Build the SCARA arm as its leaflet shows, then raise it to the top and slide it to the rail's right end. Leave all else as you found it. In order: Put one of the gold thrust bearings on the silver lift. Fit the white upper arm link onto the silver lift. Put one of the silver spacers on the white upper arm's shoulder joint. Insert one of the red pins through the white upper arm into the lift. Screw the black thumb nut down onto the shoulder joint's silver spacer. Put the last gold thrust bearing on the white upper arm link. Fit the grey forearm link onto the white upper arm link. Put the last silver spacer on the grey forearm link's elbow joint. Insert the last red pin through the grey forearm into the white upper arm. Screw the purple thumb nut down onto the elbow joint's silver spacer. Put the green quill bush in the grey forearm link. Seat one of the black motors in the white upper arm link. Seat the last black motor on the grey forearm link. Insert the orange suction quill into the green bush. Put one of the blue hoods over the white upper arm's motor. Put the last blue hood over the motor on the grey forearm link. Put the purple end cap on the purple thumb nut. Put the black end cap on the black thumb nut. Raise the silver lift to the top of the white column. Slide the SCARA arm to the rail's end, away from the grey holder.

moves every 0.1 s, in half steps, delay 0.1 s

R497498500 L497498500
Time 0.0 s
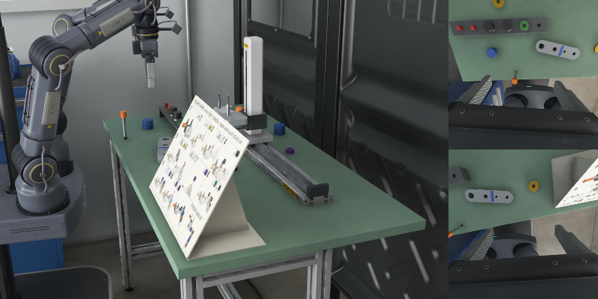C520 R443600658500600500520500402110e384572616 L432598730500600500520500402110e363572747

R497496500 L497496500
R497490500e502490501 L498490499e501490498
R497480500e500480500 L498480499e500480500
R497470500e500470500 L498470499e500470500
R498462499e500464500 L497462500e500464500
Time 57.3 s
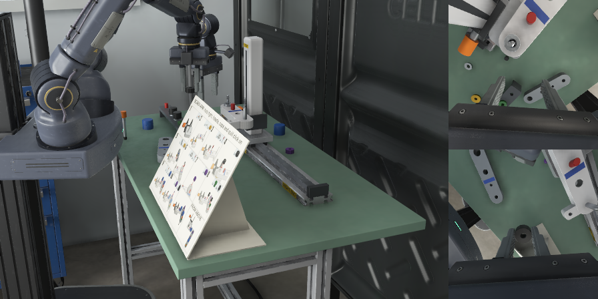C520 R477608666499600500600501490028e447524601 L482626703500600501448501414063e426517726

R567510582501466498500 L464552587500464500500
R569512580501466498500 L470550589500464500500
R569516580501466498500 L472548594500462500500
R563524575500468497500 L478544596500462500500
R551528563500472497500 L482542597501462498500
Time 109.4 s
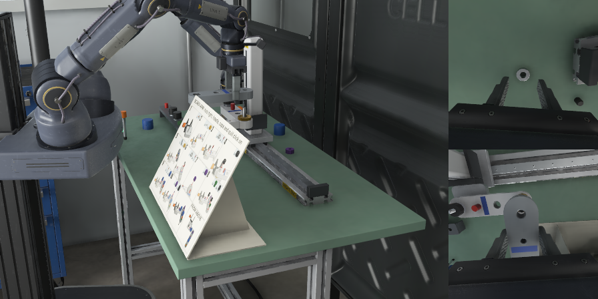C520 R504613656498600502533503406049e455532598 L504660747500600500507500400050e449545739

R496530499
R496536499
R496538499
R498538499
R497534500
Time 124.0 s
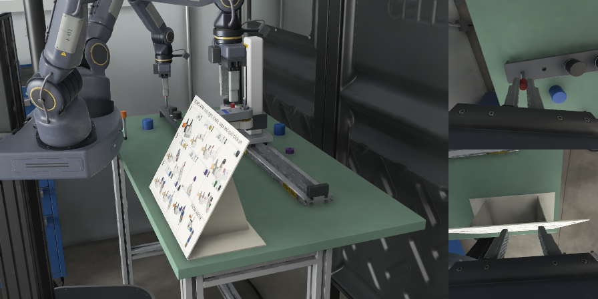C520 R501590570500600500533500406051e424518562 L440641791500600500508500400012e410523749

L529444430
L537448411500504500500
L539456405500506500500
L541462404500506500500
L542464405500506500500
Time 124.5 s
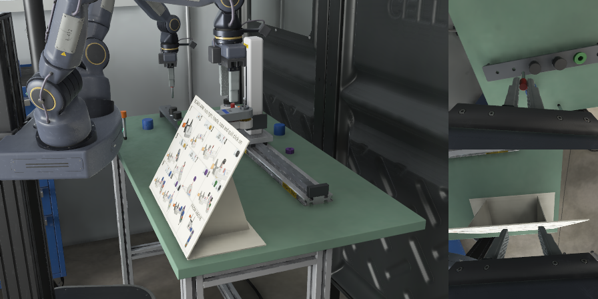C520 R501590570500600500533500406051e424518562 L450629769500600501504501400012e405514738

L545466402
L543470401500506500500
L543470401500506500500
L543472401498506499500
L544472399498506499500
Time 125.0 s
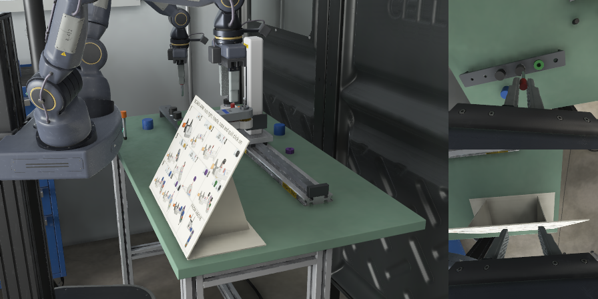C520 R501590570500600500533500406051e424518562 L462621743500600501499501400012e404511732

L542474399500506500500
L543474401500506500500
L543474401500506500500
L544474399498506499500
L543476401498506499500
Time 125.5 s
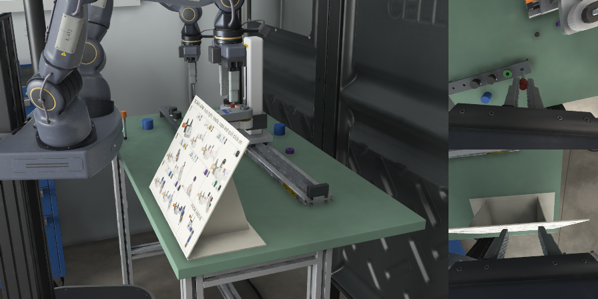C520 R501590570500600500533500406051e424518562 L474614717500600502494502400012e410511728

L543478401500506500500
L544478396500506500500
L544480399500506500500
L544480399498506499500
L546480398498506499500
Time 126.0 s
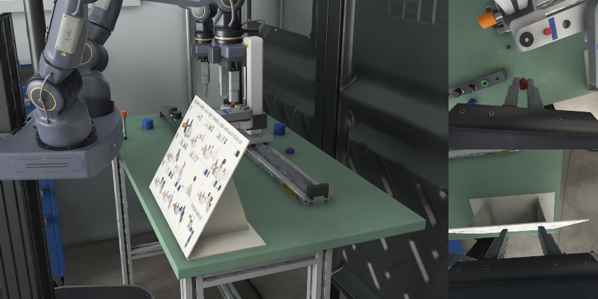C520 R501590570500600500533500406051e424518562 L486609691500600502489502401012e424513720

L544482399501506498500
L543486401
L543490401500504500500
L542494402498506499500
L539500413498506499500
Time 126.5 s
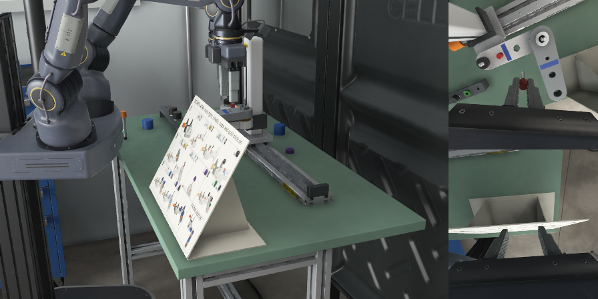C520 R501590570500600500533500406051e424518562 L498606664500600502484502401012e438519705

L527508436
L514514465500502500500
L505510488
hold
hold
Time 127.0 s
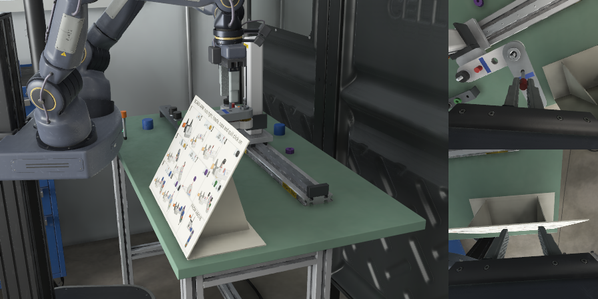C520 R501590570500600500533500406051e424518562 L502608655500600502482502402012e444523699

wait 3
L497500503
hold
L497498503
L497498503
hold
hold
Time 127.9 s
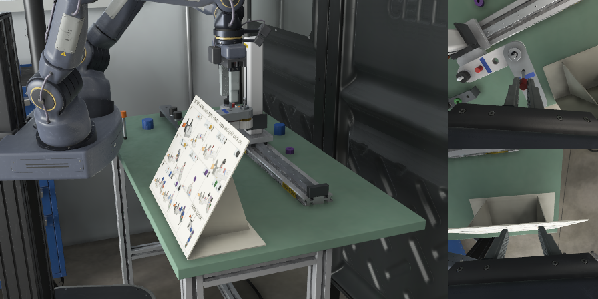C520 R501590570500600500533500406051e424518562 L502608655500600502482502402012e444523699

L497500503
L496504502501500498500
L496508502
L497510500e507506504
Re501504493 L499510502
L499510502
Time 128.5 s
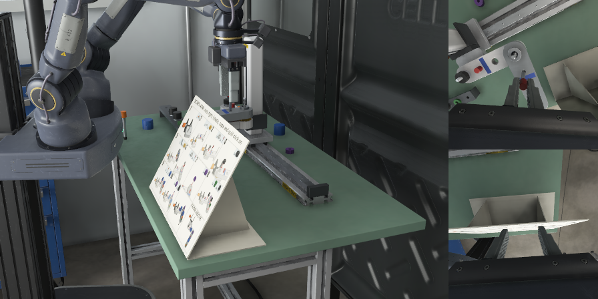C520 R501590570500600500533500406051e424518561 L502610655501600503482503402012e444523699

L497510503
L497510503
L497510503
L497510500
L497510500
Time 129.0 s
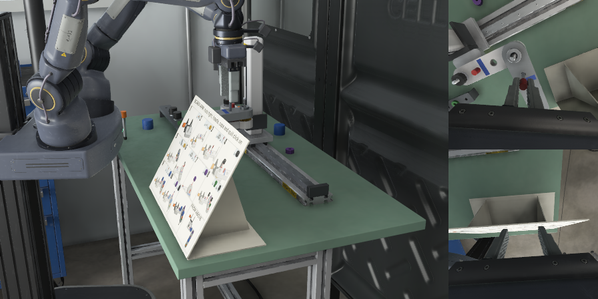C520 R501590570500600500533500406051e424519561 L502613655501600503482503402012e445524699

L497510500
L499512502
L497512503
L496510502
L497508500
